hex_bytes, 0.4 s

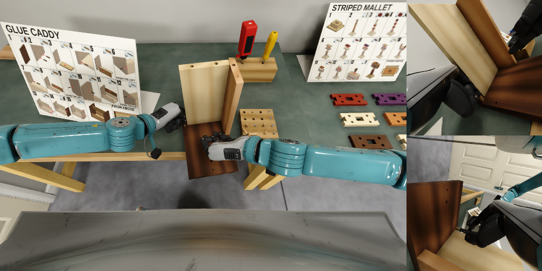R 24 469 247, -30 53 79, -94 0 -35, 8, tips 15 30 124, 15 63 126, 7 44 74. L -71 519 330, 35 90 25, -51 41 -76, 0, tips 21 -44 80, 17 -49 125, 6 -43 74. Base. Head 0 62. Camera 1365, 0 88 47, 100 0 0

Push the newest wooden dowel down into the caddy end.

800800800800800800EB58008008008008008008008008007F9824836800800800FFF80080080080D81B7FC800800800800800800800800
